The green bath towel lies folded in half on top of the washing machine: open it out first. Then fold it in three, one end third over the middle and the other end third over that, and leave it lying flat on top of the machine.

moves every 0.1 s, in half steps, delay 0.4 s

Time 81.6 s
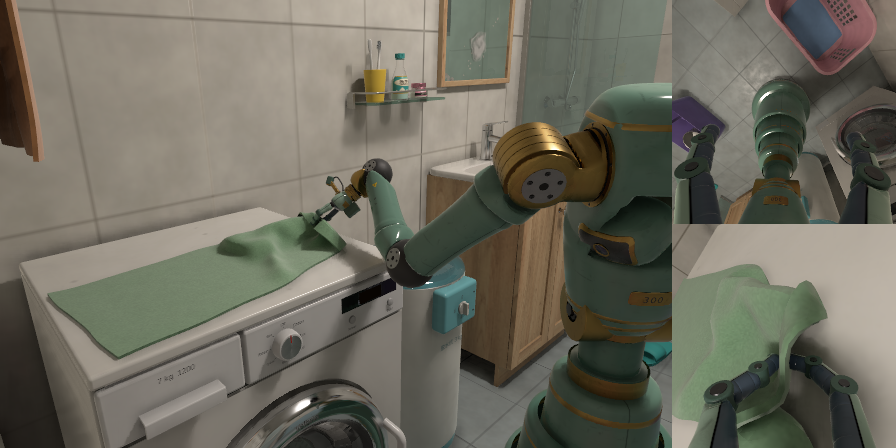C518 R487577496420560498533546582001t500493595i500505594e532580442 L605546332500600500400500507083t500550596i500451597e663526339

R505500509492508503500
R505500509492510503500
R505502507492508503500
R505502507492508503500
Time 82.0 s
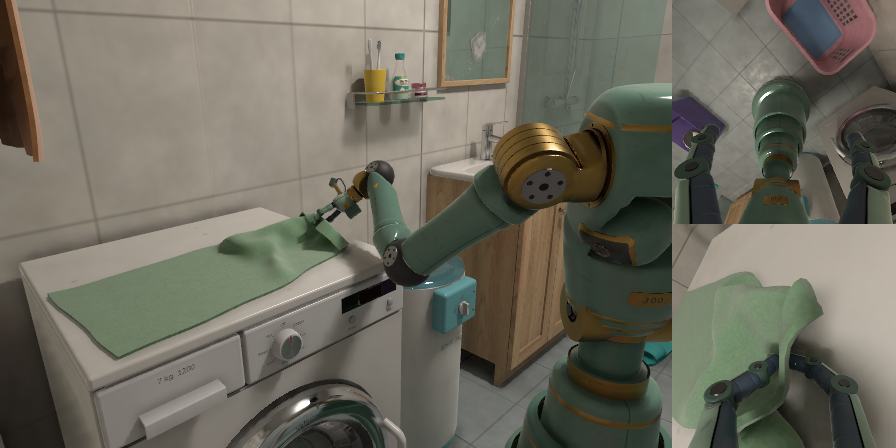C518 R488578498419559500538552577001t500493595i500505594e530579442 L605546332500600500400500507083t500550596i500451597e663526339

R505502509492508503500
R503500508494508504500
R503500508495508502500
R504500506496506503500
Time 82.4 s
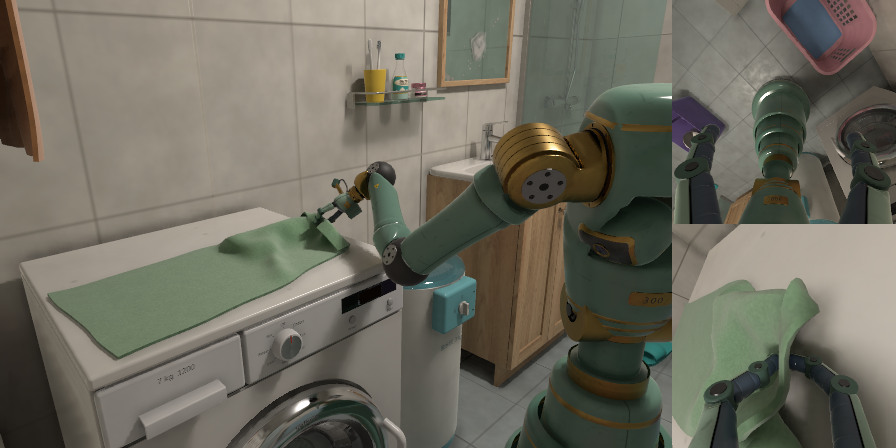C518 R488578499418557502541557571001t500493595i500505594e530579442 L605546332500600500400500507083t500550596i500451597e663526339

R503500504497504501500
hold
hold
R505500509496502505500
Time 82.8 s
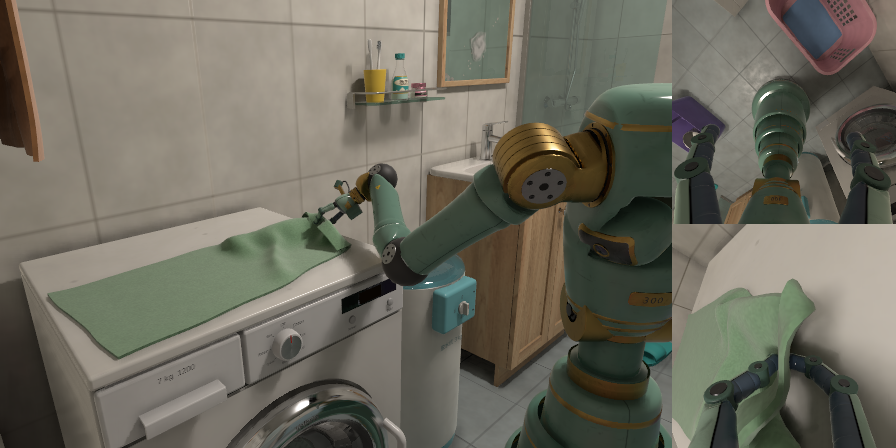C518 R489578500417556504544561566001t500493595i500505594e530579441 L605546332500600500400500507083t500550596i500451597e663526339

R509500513492504507500
R510500516490504506500
R510500516491504505500i500470474
R509498513t500517489i500476483
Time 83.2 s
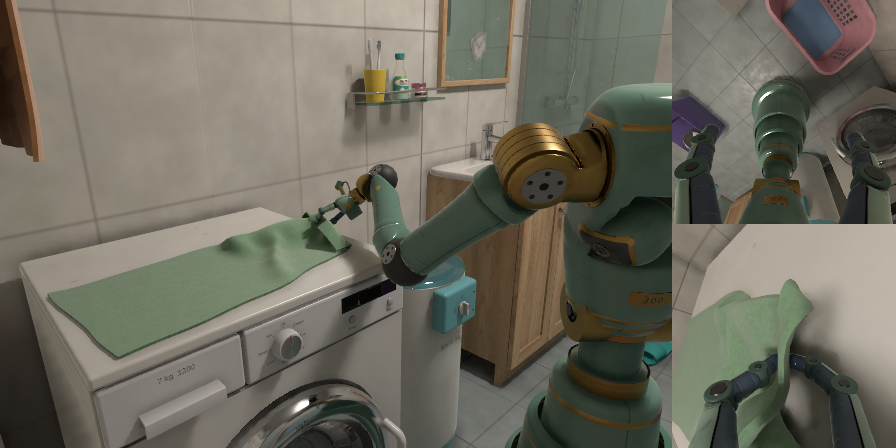C518 R489578500417556505545561565001t500493595i500505594e530579441 L605546332500600500400500507083t500550596i500451597e663526339

R506498510t500503498i500494497
R505498507t500488501i500513502
R508496506t500491501i500511502
R511492510t500478501i500524501
